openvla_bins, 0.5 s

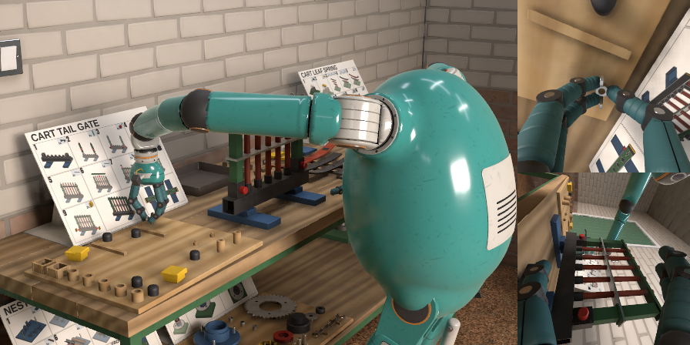R 235 -15 2076, -75 -3 -66, 28 -92 -28, 126, tips 0 -75 146, 12 74 147, -12 74 147. L -282 111 1926, 1 96 28, -96 -7 26, 6, tips 0 12 145, 12 -11 146, -12 -10 146. Base. Camera 1523, -1 -96 -28

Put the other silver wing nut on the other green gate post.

128 128 128 128 128 128 255 128 128 128 128 128 128 128 128 128 129 114 124 128 128 128 0 128 128 128 128 128 128 128 128 128 128 128 128
